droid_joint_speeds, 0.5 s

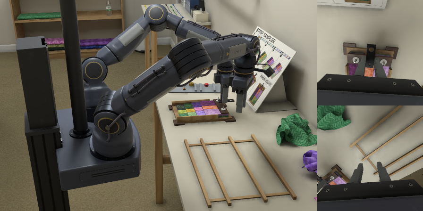R joints 27 38 52 84 -48 83 -106, 510 -214 1016, 0 0 -100, -66 -75 0, 37. L joints -6 57 22 67 -40 71 -154, 583 62 916, 1 0 -100, -18 -98 0, 21. Torso joints 507. Base. Camera -131 -1337 1629, 26 86 -43, 95 -30 -1

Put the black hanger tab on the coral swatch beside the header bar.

[0.00, 0.00, 0.00, 0.00, 0.00, 0.00, 0.00, 0.66, 0.01, 0.04, -0.01, 0.01, -0.02, -0.05, 0.00, 0.85, 0.000, 0.000, 0.000, 0.000]
